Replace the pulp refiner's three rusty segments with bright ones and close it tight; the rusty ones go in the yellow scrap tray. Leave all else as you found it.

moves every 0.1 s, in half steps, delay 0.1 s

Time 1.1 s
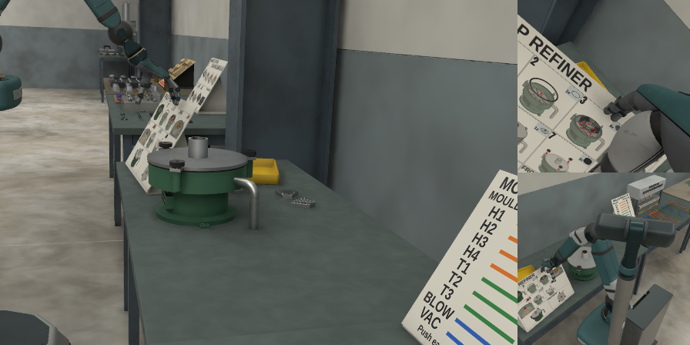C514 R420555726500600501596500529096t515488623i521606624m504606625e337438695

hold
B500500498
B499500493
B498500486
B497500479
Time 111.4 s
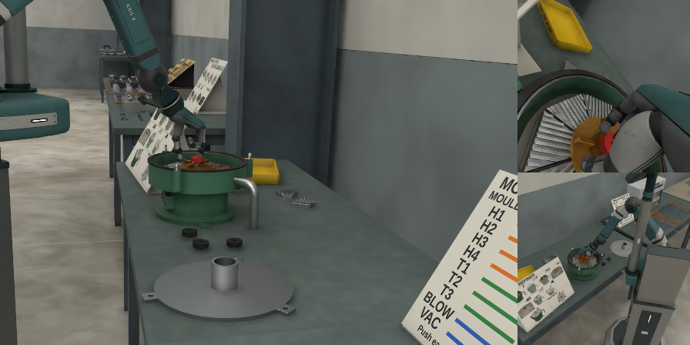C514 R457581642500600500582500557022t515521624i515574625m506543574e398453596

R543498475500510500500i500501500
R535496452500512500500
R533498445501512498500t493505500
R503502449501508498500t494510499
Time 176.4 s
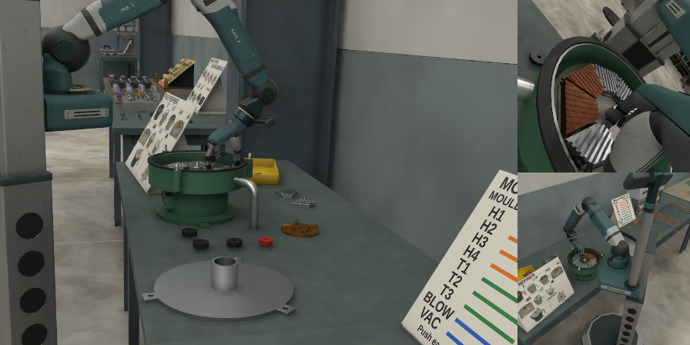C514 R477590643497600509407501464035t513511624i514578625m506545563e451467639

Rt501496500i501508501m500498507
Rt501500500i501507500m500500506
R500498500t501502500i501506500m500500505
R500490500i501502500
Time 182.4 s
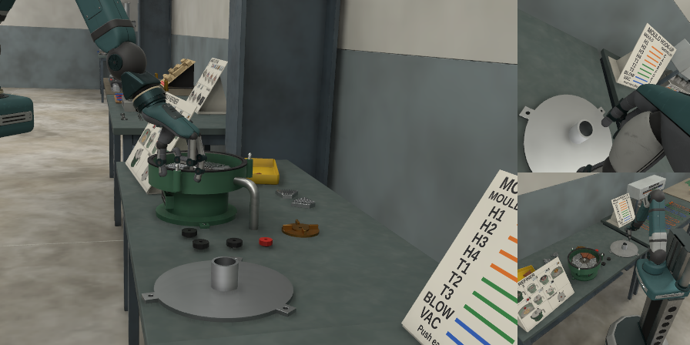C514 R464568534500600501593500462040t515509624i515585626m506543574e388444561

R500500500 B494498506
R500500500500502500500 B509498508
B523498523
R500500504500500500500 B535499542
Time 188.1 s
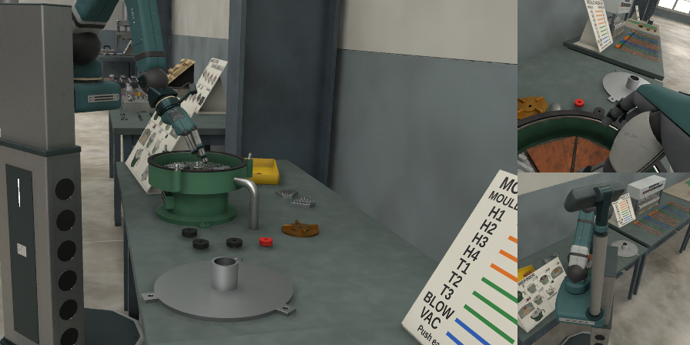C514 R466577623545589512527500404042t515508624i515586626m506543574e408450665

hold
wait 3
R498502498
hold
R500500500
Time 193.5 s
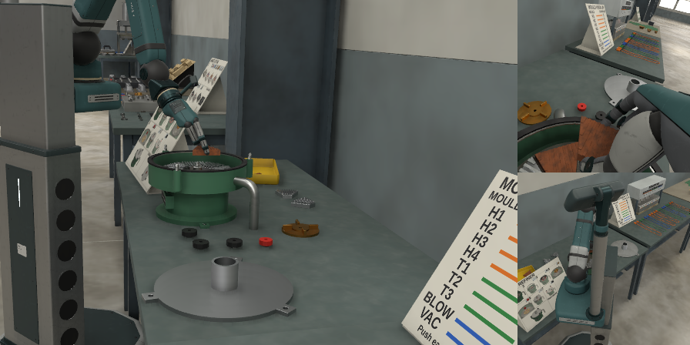C514 R467570625545588513528500404028t515519624i516580625m506544564e404445669

R581488585500474500500
R579504593500474500500
R568510600500474500500t503532490m500500499
R562512606500474500500
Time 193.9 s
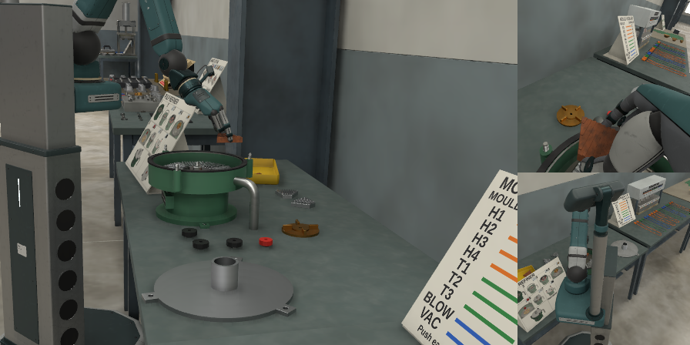C514 R481566641542588521544500410028t515519624i514579625m506545564e408444677

R562514608500474500500
R564514606500474500500
R560512610500474500500
R553512613500474498500
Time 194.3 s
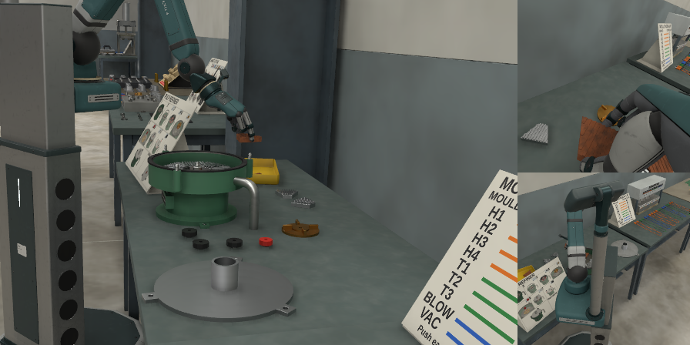C514 R494569662537589528560500420028t515519624i514579625m506545563e415446684

R545514621500474498500
R539518624500474500500
R535520628502474500500
R530520630502474498500
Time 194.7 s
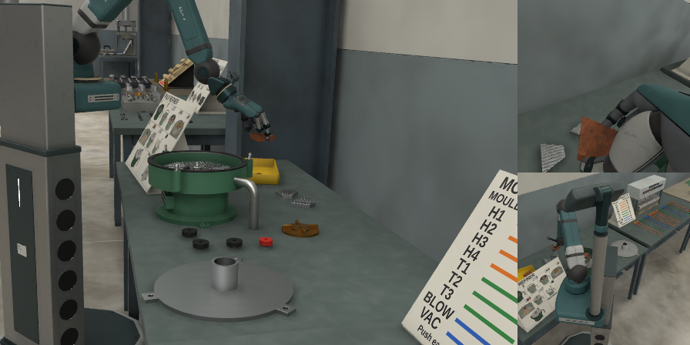C514 R503572685531589534574500433028t515519624i514579625m506545563e422450692

R524514632502474498500
R516510633502474500500
R510510633502474500500t502532490
R507514629500474500500
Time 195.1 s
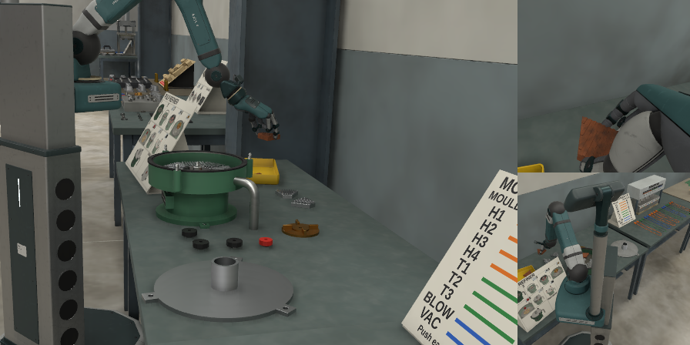C514 R508575712524588540585500447028t515519624i514579625m506545563e426453703

R505514626500476498500
R501512626502476498500
R495512628502476500500
R491512628500476500500
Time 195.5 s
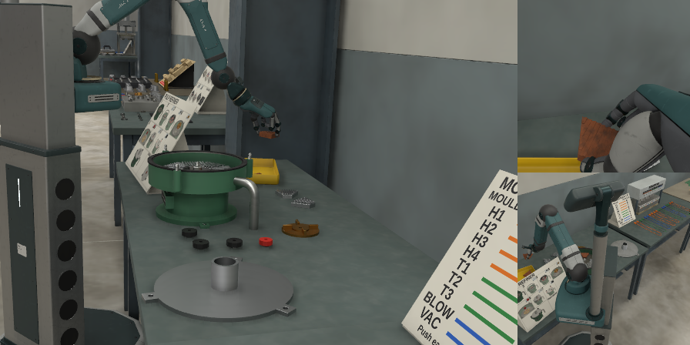C514 R509578737517588543593500463028t515519624i514579625m506545563e429457714

R487514627500476500500
R483516625502476500500
R475530619502478500500
R474548605502480498500
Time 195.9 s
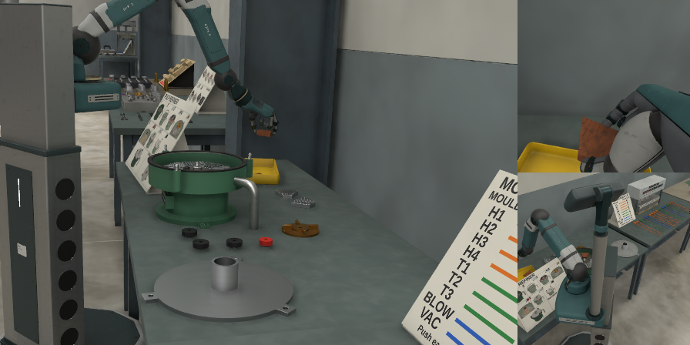C514 R506581763509589546598500480028t515519624i514579625m506545563e429461726

R478568575502486498500
R485578543500492500500
R491568519
R494548506
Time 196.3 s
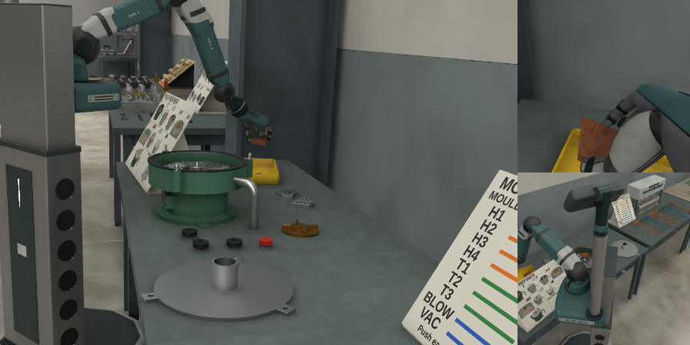C514 R502594779505588546599500490028t515519624i514579625m506545563e433472735

R496524500
hold
hold
hold
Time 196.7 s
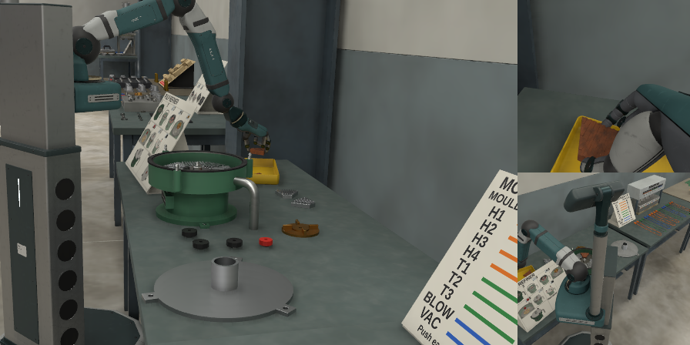C514 R501601779504588547600500490028t515519624i514579625m506545563e435477737

hold
R500508500
R500520500502502500500
R498536500504504500500
R496546498504504500500t501532490i505466491
R498548498504504500500
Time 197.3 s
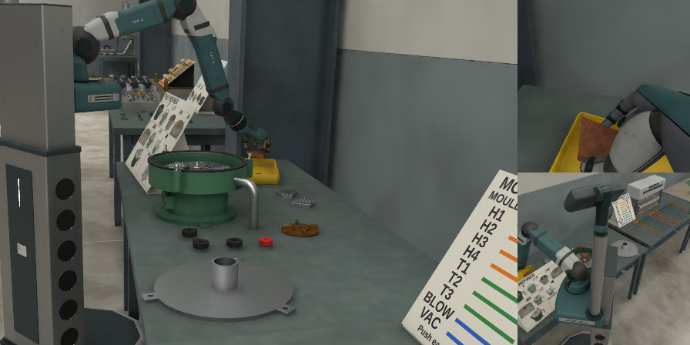C514 R501605780505588548599501489028t515519624i514579625m506545563e437480738

R500542498
R500532498
R502522498t503524494i503474494
R500512498t502508499i501491499
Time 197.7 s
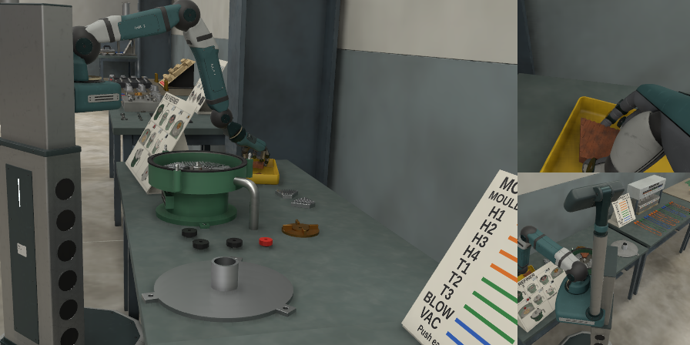C514 R501614779505587549599501488028t512519624i515580625m506545563e439488739

Rt501499500i500501500
Rt500497500i499503500
R500500500t500496500i500505500
Rt502488500i500509500m500499505
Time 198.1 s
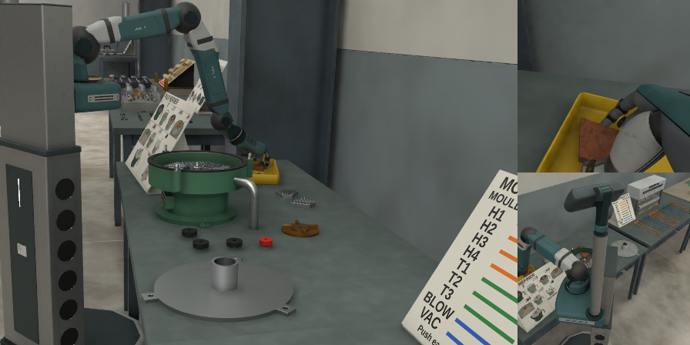C514 R501616779505587549599501487032t512517624i515582625m506545563e440490739

Rt502491500i500506500m500499506
Rt502495500i500499500m500500506
Rm500500506
Rm500500505
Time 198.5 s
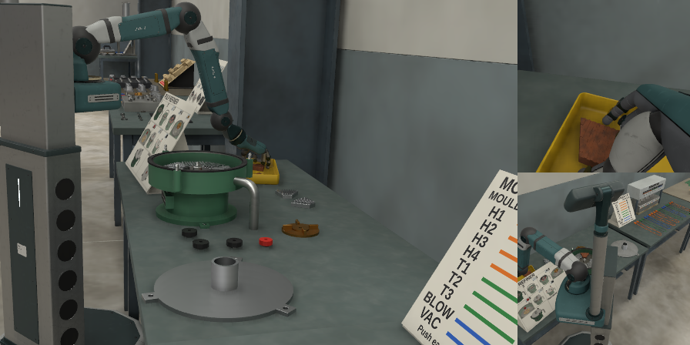C514 R501616779505587549599501487044t514508624i515588626m506544568e440490739

Rm500499504
hold
Rm500500501
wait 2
R500486500
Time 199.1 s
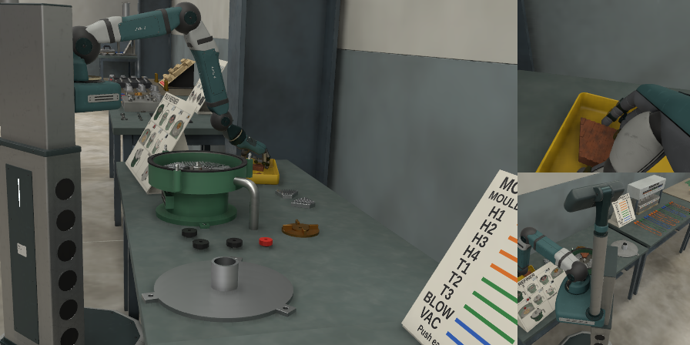C514 R501616779505587549599501487042t515508624i515585626m506544574e440490739

R500468498
R503440488498500500500t501505500i500495500m500500499
R506424472496500500500i500496500m500500501
R515436441490500499500t500501500i500499500m500500501
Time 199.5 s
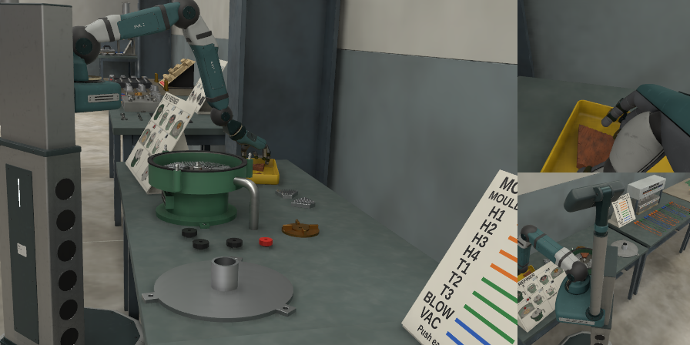C514 R501609778506587549599501487040t515509624i515584626m506544574e438484738

R525468411482500499500t501512499i501489499m500500499
R534492392478500499500t500503500i500495500m500500499
R537500386478500499500t500503500i500495500
R535500382478500499500t500503500i500497500m500500501
